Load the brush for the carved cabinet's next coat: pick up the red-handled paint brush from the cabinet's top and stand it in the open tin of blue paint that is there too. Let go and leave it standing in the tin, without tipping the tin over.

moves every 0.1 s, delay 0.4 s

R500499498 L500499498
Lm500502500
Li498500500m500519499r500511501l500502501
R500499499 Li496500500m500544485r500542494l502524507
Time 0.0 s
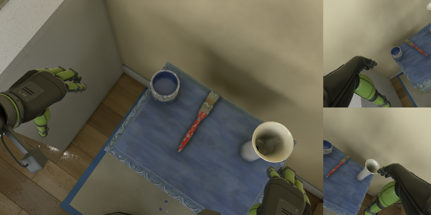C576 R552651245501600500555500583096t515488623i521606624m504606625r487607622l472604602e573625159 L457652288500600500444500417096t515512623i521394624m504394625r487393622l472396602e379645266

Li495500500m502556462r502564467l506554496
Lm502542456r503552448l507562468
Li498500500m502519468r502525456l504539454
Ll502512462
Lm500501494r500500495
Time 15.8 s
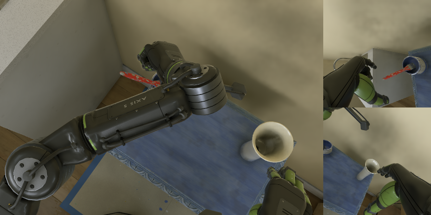C576 R552652245501600500555500583096t515488623i521606624m504606625r487607622l472604602e573625159 L502665311452588494507497400057t515503624i515404625m506457574r490460566l479461560e457633258

hold
hold
hold
hold
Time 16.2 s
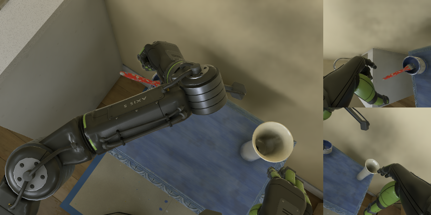C576 R552652245501600500555500583096t515488623i521606624m504606625r487607622l472604602e573625159 L502665311452588494507497400057t515503624i515404625m506457574r490460566l479461560e457633258

hold
hold
hold
hold
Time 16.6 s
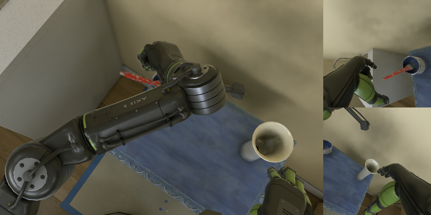C576 R552652245501600500555500583096t515488623i521606624m504606625r487607622l472604602e573625159 L502665311452588494507497400057t515503624i515404625m506457574r490460566l479461560e457633258

done
